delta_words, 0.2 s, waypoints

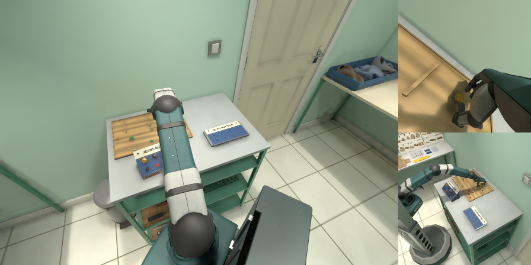R -224 728 847, 0 100 0, -25 0 97, 18, tips 17 24 106, 17 70 107, 6 44 74. Base. Head -60 46. Camera 748, 0 72 70, 100 0 0

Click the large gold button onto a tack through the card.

R left 2 down 6 ccw 1t500499500i500500500m500500500 B500500500
